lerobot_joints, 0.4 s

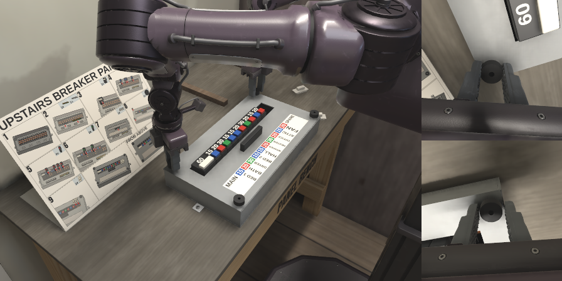R joints 65 45 -86 90 -76 -17 140, 469 -221 905, -1 0 -100, -13 -99 0, 32. L joints 95 34 -130 95 -52 1 -145, 471 194 906, 0 -1 -100, -91 42 0, 25. Torso joints 853. Base. Camera -24 693 1572, 45 -61 -65, -81 -59 -1
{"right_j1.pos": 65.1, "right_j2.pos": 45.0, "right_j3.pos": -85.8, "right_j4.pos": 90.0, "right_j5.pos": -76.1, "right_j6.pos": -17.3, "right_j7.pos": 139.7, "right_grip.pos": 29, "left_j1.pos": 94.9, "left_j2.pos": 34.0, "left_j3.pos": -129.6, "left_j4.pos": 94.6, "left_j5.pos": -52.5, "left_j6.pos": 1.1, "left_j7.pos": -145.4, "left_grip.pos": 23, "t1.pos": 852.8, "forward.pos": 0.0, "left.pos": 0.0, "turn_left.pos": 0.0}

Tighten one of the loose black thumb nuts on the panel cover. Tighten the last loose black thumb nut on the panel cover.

{"right_j1.pos": 65.1, "right_j2.pos": 44.8, "right_j3.pos": -85.8, "right_j4.pos": 89.9, "right_j5.pos": -76.3, "right_j6.pos": -17.8, "right_j7.pos": 140.8, "right_grip.pos": 33, "left_j1.pos": 94.8, "left_j2.pos": 33.7, "left_j3.pos": -129.8, "left_j4.pos": 94.1, "left_j5.pos": -52.8, "left_j6.pos": 1.4, "left_j7.pos": -146.2, "left_grip.pos": 33, "t1.pos": 852.7, "forward.pos": 0.1, "left.pos": 0.0, "turn_left.pos": 0.0}
